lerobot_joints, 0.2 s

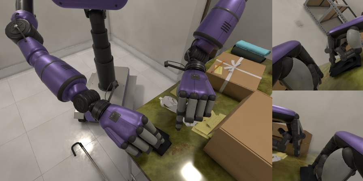R joints 69 -13 -93 42 -136 -10 -133, 848 453 792, 13 74 -66, 58 48 66, 0, tips 37 77 140, 30 86 219, 10 76 130, -18 70 116, -38 68 105. L joints -52 117 10 115 -47 -45 149, 785 537 818, 59 -10 -80, -78 15 -60, 0, tips 37 -77 140, 30 -84 218, 11 -76 130, -17 -70 115, -39 -68 104. Torso joints 399. Camera 1140 381 1355, -71 -5 -71, -9 100 1
{"right_j1.pos": 69.0, "right_j2.pos": -12.7, "right_j3.pos": -93.1, "right_j4.pos": 42.3, "right_j5.pos": -135.7, "right_j6.pos": -10.1, "right_j7.pos": -133.0, "right_grip.pos": 0, "right_thumb_x.pos": 36.8, "right_thumb_y.pos": 77.2, "right_thumb_z.pos": 140.3, "right_index_x.pos": 29.6, "right_index_y.pos": 86.4, "right_index_z.pos": 218.8, "right_middle_x.pos": 10.5, "right_middle_y.pos": 76.4, "right_middle_z.pos": 130.2, "right_ring_x.pos": -17.5, "right_ring_y.pos": 70.2, "right_ring_z.pos": 116.1, "right_little_x.pos": -38.5, "right_little_y.pos": 68.1, "right_little_z.pos": 104.7, "left_j1.pos": -52.3, "left_j2.pos": 117.1, "left_j3.pos": 9.9, "left_j4.pos": 115.2, "left_j5.pos": -46.9, "left_j6.pos": -45.2, "left_j7.pos": 148.7, "left_grip.pos": 0, "left_thumb_x.pos": 36.5, "left_thumb_y.pos": -77.2, "left_thumb_z.pos": 140.3, "left_index_x.pos": 30.3, "left_index_y.pos": -84.1, "left_index_z.pos": 218.1, "left_middle_x.pos": 10.8, "left_middle_y.pos": -76.1, "left_middle_z.pos": 129.9, "left_ring_x.pos": -17.5, "left_ring_y.pos": -70.4, "left_ring_z.pos": 115.4, "left_little_x.pos": -38.7, "left_little_y.pos": -67.8, "left_little_z.pos": 104.2, "t1.pos": 398.6}

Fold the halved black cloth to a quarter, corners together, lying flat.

{"right_j1.pos": 69.2, "right_j2.pos": -12.7, "right_j3.pos": -93.5, "right_j4.pos": 42.2, "right_j5.pos": -135.6, "right_j6.pos": -10.3, "right_j7.pos": -132.6, "right_grip.pos": 0, "right_thumb_x.pos": 37.0, "right_thumb_y.pos": 77.0, "right_thumb_z.pos": 140.6, "right_index_x.pos": 29.5, "right_index_y.pos": 86.2, "right_index_z.pos": 218.5, "right_middle_x.pos": 10.4, "right_middle_y.pos": 76.4, "right_middle_z.pos": 130.1, "right_ring_x.pos": -17.7, "right_ring_y.pos": 69.8, "right_ring_z.pos": 116.3, "right_little_x.pos": -38.4, "right_little_y.pos": 68.2, "right_little_z.pos": 104.7, "left_j1.pos": -61.1, "left_j2.pos": 117.8, "left_j3.pos": 14.8, "left_j4.pos": 112.9, "left_j5.pos": -51.7, "left_j6.pos": -53.5, "left_j7.pos": 152.0, "left_grip.pos": 0, "left_thumb_x.pos": 37.0, "left_thumb_y.pos": -76.8, "left_thumb_z.pos": 140.6, "left_index_x.pos": 29.8, "left_index_y.pos": -84.4, "left_index_z.pos": 218.4, "left_middle_x.pos": 11.4, "left_middle_y.pos": -76.1, "left_middle_z.pos": 130.5, "left_ring_x.pos": -17.5, "left_ring_y.pos": -70.4, "left_ring_z.pos": 115.3, "left_little_x.pos": -38.2, "left_little_y.pos": -68.1, "left_little_z.pos": 105.0, "t1.pos": 397.6}
